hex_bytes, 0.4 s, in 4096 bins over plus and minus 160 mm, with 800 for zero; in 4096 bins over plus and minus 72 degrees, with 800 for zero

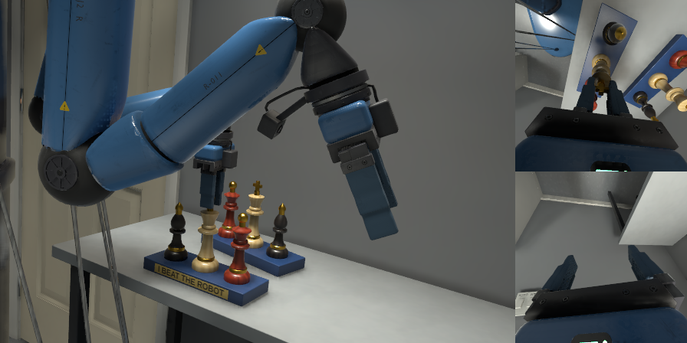R 151 140 552, 45 89 -9, 25 -3 97, 94. L -71 285 1075, 0 100 0, 38 0 93, 25. Base. Camera 467, 2 19 98, 99 -10 0

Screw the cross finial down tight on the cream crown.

8008008008008008000007FD7FD8038037FDCF5FEF800800800
